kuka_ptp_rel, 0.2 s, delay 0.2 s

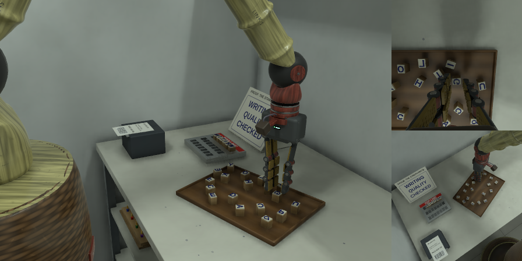R joints -13 30 33 80 0 37 -28, 633 139 56, 0 0 -100, 65 -76 0, 24. Torso joints 255. Base. Camera 330 -682 531, 11 92 -37, 99 -12 0

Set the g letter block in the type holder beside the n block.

PTP_REL {A1 -0.03, A2 0.81, A3 0.20, A4 -0.42, A5 -0.08, A6 -0.50, A7 -0.41}
